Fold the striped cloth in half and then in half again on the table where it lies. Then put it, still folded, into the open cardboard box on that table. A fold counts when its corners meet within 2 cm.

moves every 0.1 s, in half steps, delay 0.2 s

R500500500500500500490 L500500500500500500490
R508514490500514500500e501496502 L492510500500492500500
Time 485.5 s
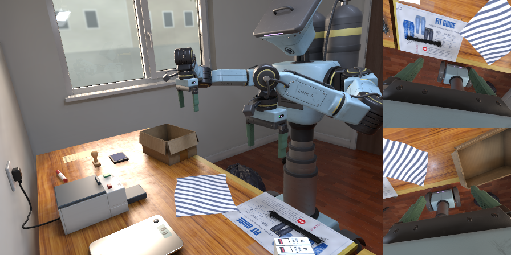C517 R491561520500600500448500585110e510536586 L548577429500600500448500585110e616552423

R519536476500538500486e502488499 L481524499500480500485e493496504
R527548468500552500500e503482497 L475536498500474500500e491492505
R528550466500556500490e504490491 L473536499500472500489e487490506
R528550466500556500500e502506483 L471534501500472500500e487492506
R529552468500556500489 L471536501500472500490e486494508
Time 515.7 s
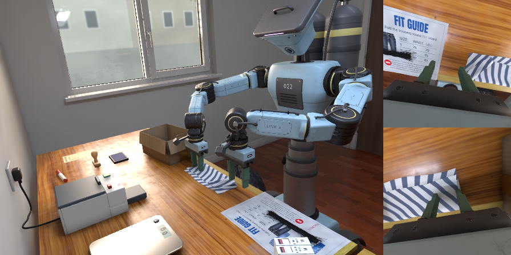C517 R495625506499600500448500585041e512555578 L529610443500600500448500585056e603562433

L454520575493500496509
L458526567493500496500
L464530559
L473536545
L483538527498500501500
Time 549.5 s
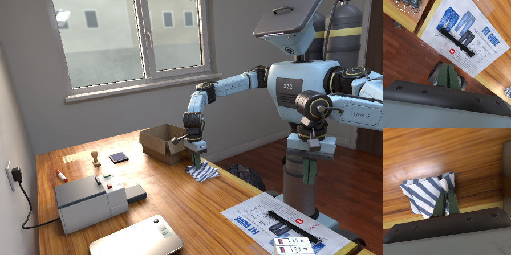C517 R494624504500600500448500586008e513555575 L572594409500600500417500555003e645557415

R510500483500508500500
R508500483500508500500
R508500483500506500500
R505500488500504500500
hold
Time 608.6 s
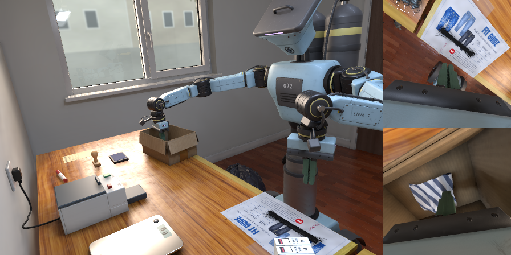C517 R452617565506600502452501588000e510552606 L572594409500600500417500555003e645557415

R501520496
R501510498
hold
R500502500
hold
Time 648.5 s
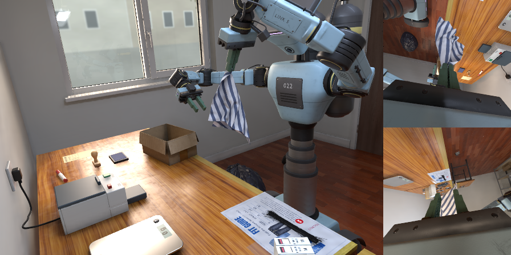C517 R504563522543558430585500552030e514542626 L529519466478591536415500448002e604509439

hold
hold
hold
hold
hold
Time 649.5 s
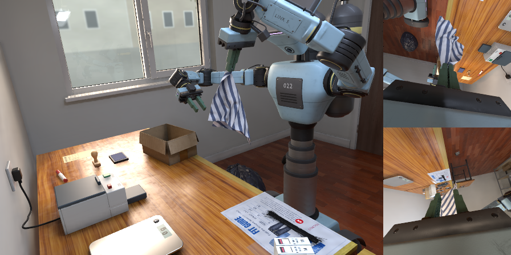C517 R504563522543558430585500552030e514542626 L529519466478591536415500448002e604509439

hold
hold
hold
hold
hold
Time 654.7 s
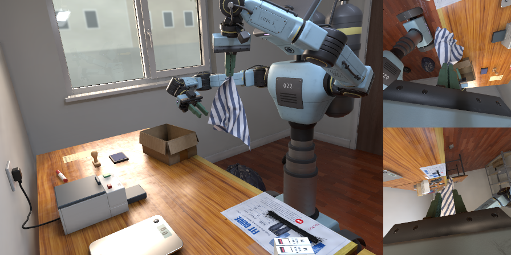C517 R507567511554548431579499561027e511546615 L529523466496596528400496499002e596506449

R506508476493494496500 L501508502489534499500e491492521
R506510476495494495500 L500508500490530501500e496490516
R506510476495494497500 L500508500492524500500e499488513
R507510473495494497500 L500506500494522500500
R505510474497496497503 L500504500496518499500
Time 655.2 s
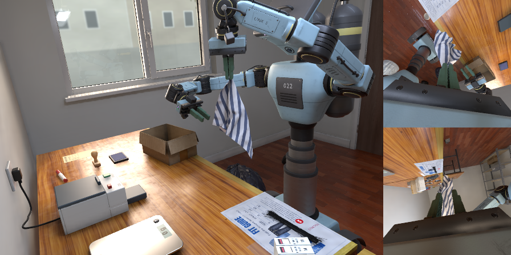C517 R508570504560542432575499566024e510550607 L529526467504598519405498531002e594504454

R505508474497496497500 L500504500496516501500
R506508476498496499495 L500504500496514501500
R504506484498498499500 L500502500498510499500
hold
hold
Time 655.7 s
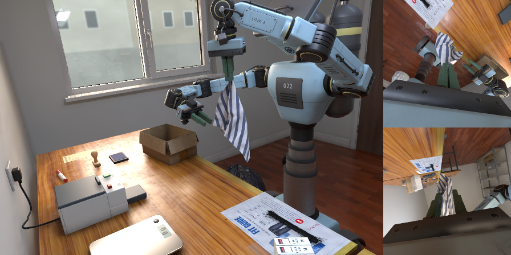C517 R510572497565538434572500570022e510553599 L529527467506599513411499546002e593503456

hold
hold
hold
hold
hold
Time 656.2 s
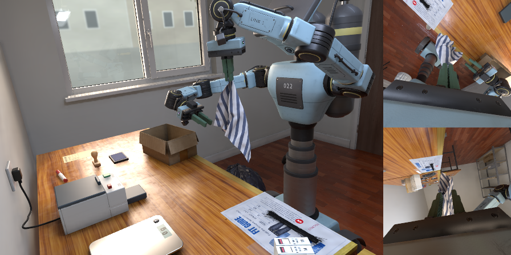C517 R510572496565537434571500570022e510553599 L529527467507599513412500548002e593504456

hold
hold
hold
hold
hold
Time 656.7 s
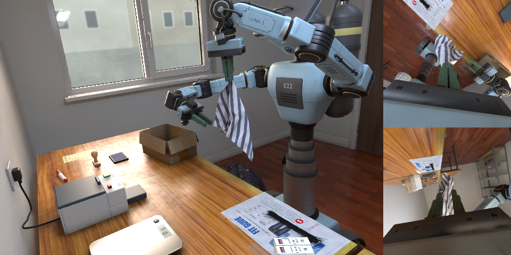C517 R510572496565537434571500570022e510553599 L529527467507599513412500548002e593504456

hold
hold
hold
hold
R507500481509496481500
R517502464518492460504
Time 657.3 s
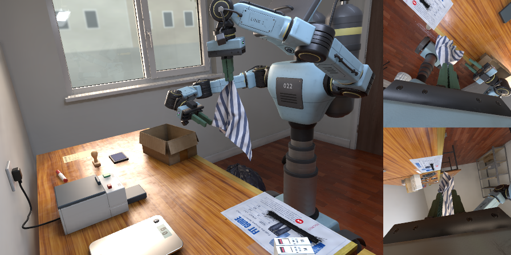C517 R510572496565537434571500570022e510553599 L529527467507599513412500548002e593504456

R521504455523492453500 L499502498
R520502457521492455500
R519502462519494462497
R520502468513496472500
R520502476507498481500
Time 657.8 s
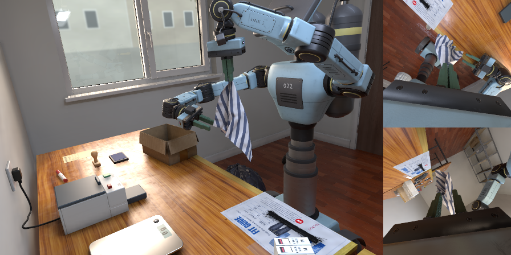C517 R514573488579523443562467572026e511557582 L529527467507599513412500548002e593504456

R520502482
R519504487
R521504486
R519504487500500500500
R519504487
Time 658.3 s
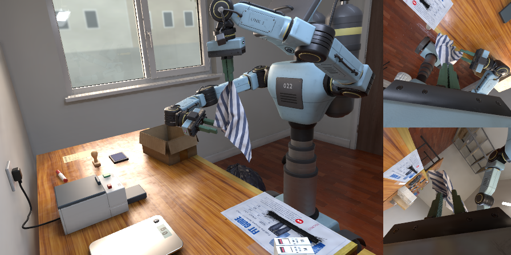C517 R519573481583515446554454570023e514559574 L529527467507599513412500548002e593504456

hold
R504500499
hold
hold
hold
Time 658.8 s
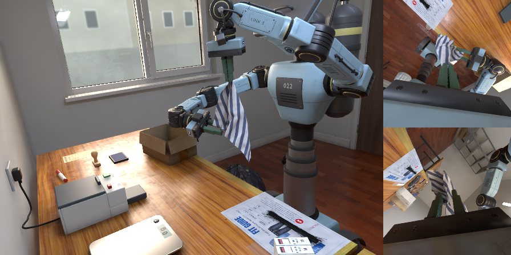C517 R523574479583515446554454570023e514560574 L529527467507599513412500548002e593504456

hold
hold
hold
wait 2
R500500500500500500489
hold
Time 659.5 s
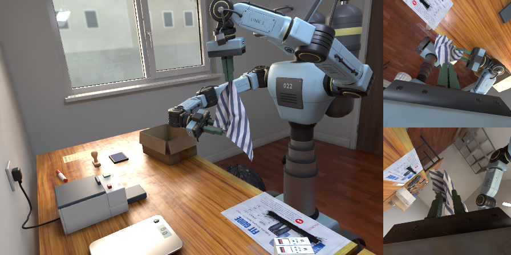C517 R523574479583515446554454570023e514560574 L529527467507599513412500548002e593504456

hold
hold
R500500500500500500488
hold
hold
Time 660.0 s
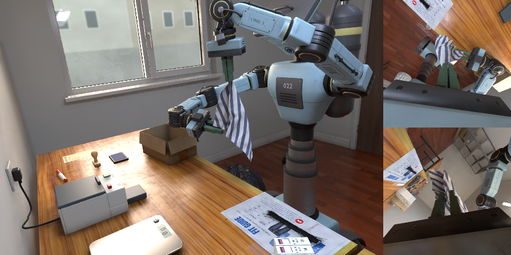C517 R523574479583515446554454570005e514560574 L529527467507599513412500548002e593504456

hold
hold
hold
hold
hold
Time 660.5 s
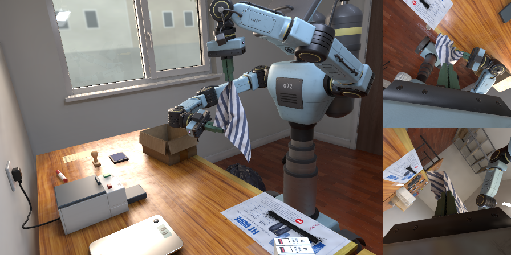C517 R523574479583515446554454570002e514560574 L529527467507599513412500548002e593504456

hold
hold
R482496511509500516500 L497516488498484501500
R464492522518500530500e486438510 L496534476498468501500
R458490528522500536500e486428510 L496540470498464501500
R460490527522500536500e491440505 L496538470498464501500
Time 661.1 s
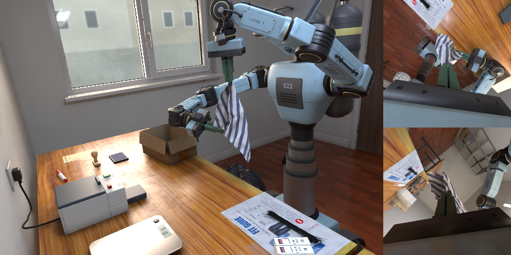C517 R522574480582520446556455569002e514558574 L528528466506599512410500543002e593504455

R459490525522500537500 L495538472498464501500e515510471
R460492521521500538500 L492542471498464501500
R462494514521500538500 L490546470498464501500
R463498510522500536500 L488548472498466501500
R465496507522500536500 L486548473498468501500
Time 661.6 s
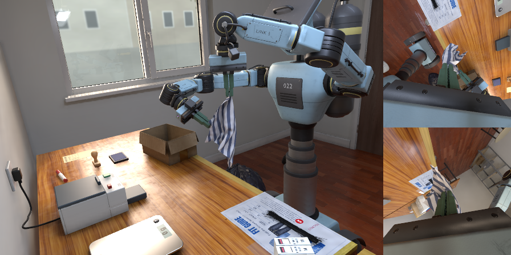C517 R510571487569556454571463560002e512541576 L527540458502599512401501510002e597508447

R466498505522500537500 L488548472498468501500
R468500502522500536500 L488550472498468501500
R466500503520500536500 L488550470498468501500
R466500503520500536500 L486548473498468501500
R469500502519500534500 L487544476498470501500e498514494
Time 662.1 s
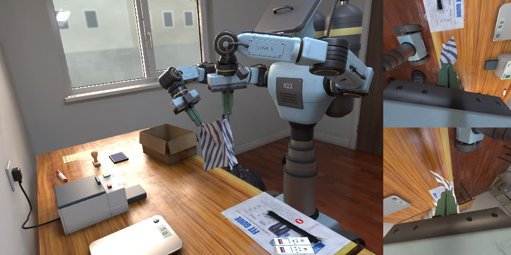C517 R501571489545584469581477554002e515529570 L524553450498599510402500479002e597515442

R473500501519498532500 L488542478498474501500e497512497
R473500501517500531500 L489538480498478501500
R475500500516500529500 L489536482498482501500
R481500499515500525500 L490532484498486501500
R489500499508500514500 L493520489501490502500
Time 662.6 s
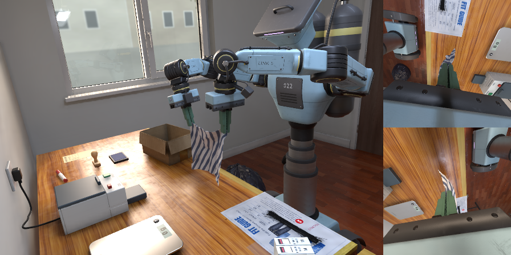C517 R492570490516598486585494552002e520522563 L520565444496600508411500454002e597520441

hold
R498500501 L501498502500500500500
R500500500500500500500
hold
hold
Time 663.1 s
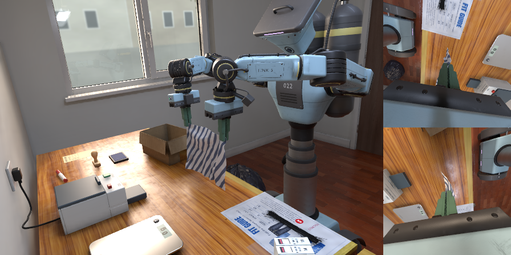C517 R489570490504600493585500552002e522520560 L519570441495600507415499448002e596522440

hold
hold
hold
hold
hold
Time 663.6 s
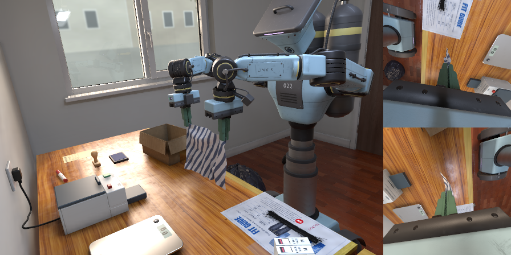C517 R490571490504600493585500552002e522520560 L519570441495600507415499448002e596522440

hold
hold
hold
hold
hold
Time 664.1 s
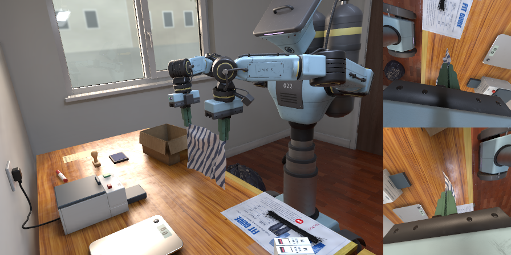C517 R490571490504600493585500552002e522520560 L519570442495600507415499448002e596522440

hold
hold
hold
hold
hold
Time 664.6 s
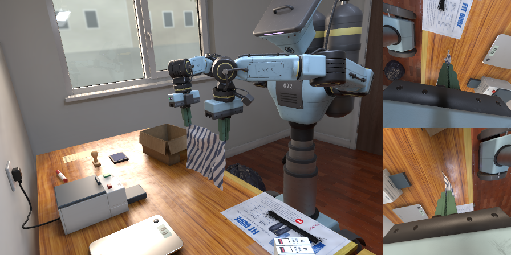C517 R490571490504600493585500552002e522520560 L519570442495600507415499448002e596522440

hold
hold
hold
hold
hold
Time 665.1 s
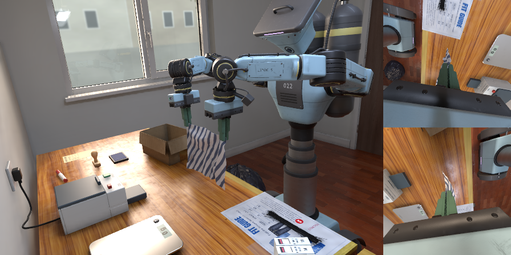C517 R490571490504600493585500552002e522520560 L519570442495600507415499448002e596522440

hold
hold
hold
R483508490494500510500 L485508490494500508500
R470516481490500517500 L474516480490500515500
R478528487490500515500 L483528484490500515500
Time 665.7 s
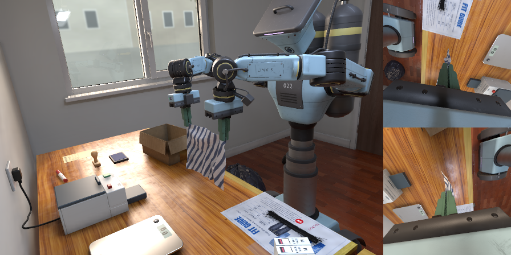C517 R489571489504600492585501552002e522520560 L518570441494600506415498448002e596522440

R496534499493500512500 L498534494493500512500
R514540513496500507500 L517540508
R530546519 L529544517499500502500e532502473
R537550523 L537548521
R540548527 L542548524
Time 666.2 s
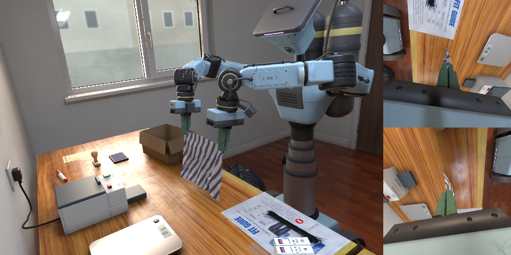C517 R488580489493599486585514552002e519521565 L518579440484599500415486449002e600524436

R545546527 L545548527
R547546527e491496529 L547546527
R545546529e494494524 L547546527
R545546529 L547548527
R545546527 L547546527
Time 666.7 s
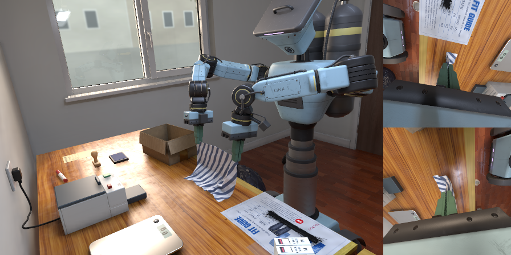C517 R500593496493599486585514552002e515521575 L529592447484599499415486449002e609526428

R545544527 L547542527
R545538527 L545538527
R544532525502500499500 L545534527501500498500e514504492
R542528526504500499500 L545530527501500496500
R543524528503500497500 L542524526499500496500
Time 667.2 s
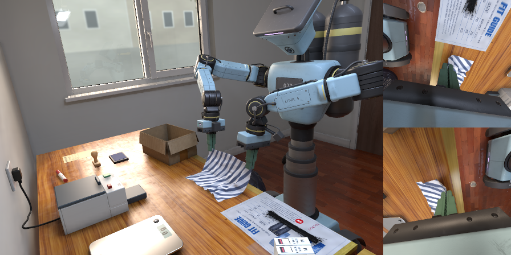C517 R512605503493599486585514552002e514522580 L542604454484599500415486449002e616530424

R543522528503500497500 L542522526499500496500
R542522526504500499500 L542522526500500494500
R542522526506500498500 L544524525500498494500
R542520524e502498493 L542522524501498496500
R527514516e503496495 L526512514
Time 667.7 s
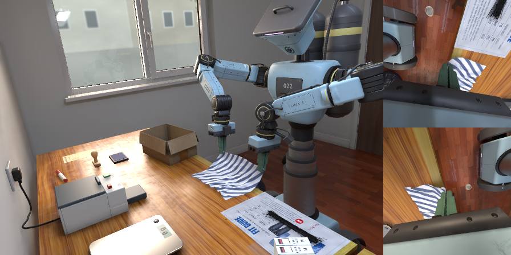C517 R524611511494599489585510552002e513522581 L554610462488599500415490449002e618531422

R507504504502500499500
L500500500
L498500501
hold
hold
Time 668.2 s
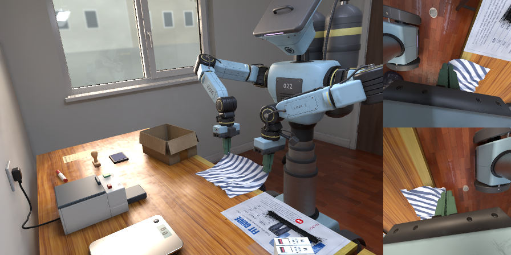C517 R528614513495600491585509552002e514521580 L559613464490599500415491448002e620532421

R478484489501502498500 L477486490499500496500e486488508
R456468476505502495500 L453472477500500494500e471484516
R447470473507500494500 L443470472502500491500e467492517
R449478470507500494500 L443480472504500491500e465502518
R449490470506500492500 L443492472506500490500e460508521
R449504472506500490500 L441504472506500490500e459514523
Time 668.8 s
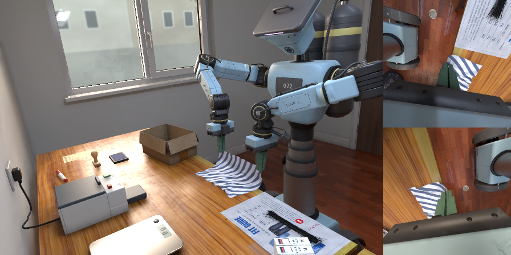C517 R521609509499600495585504552002e514522579 L550608460494600500414495448002e615530424

R450518474506500490500 L443516472506500492500e453522527
R452526474504500491500 L449526472506500492500
R456534476504500493500 L454532475504498491500
R463538479505500495500 L457538480504498493500
R470538481503500495500 L465540485503500495500
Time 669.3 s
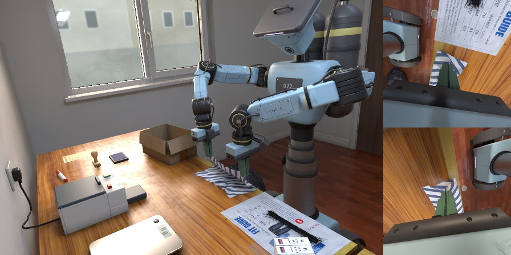C517 R507611502508600500585493552002e514531571 L535610453504600506414507449002e603535431

R475536484501500498500 L473536484501500498500
R478534489501500498500 L478532487
R483530492502500499514 L481530491500500500514
R493518496500500500507 L489518497500500500507
L498506499
